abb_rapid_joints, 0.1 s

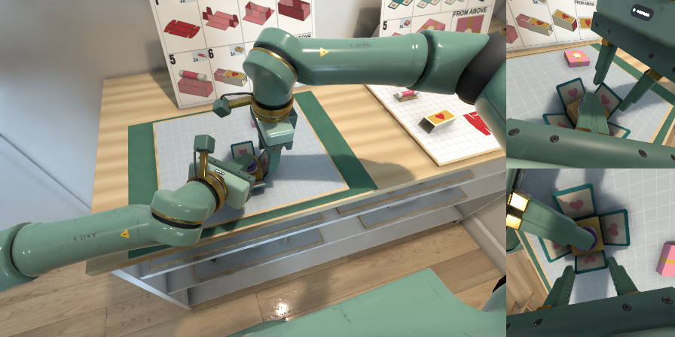R joints 90 39 -89 111 -132 108 -50, 453 -152 60, 0 0 -100, 100 -4 0, 52. L joints 64 21 -91 116 14 -62 -96, 455 -105 58, 62 -67 -40, -73 -68 0, 0. Torso joints 291. Base. Camera 154 -23 466, 55 -18 -82, -31 -95 0
T_ROB_R: MoveAbsJ [90.2,39.1,-88.5,110.7,-132.4,107.6,-50.4], vmax, fine, tool0;
T_ROB_R: g_MoveTo 51.7;
T_ROB_L: MoveAbsJ [64.3,20.7,-90.6,116.0,14.4,-62.3,-96.3], vmax, fine, tool0;
T_ROB_L: g_MoveTo 0.0;
Set_torso [291.0];
Set_base [0.0,0.0,0.0];

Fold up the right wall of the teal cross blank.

T_ROB_R: MoveAbsJ [90.6,37.0,-88.3,110.0,-132.3,108.1,-49.5], vmax, fine, tool0;
T_ROB_R: g_MoveTo 45.8;
T_ROB_L: MoveAbsJ [64.3,20.6,-90.6,115.8,14.7,-62.3,-96.4], vmax, fine, tool0;
Set_base [-0.1,0.0,0.0];
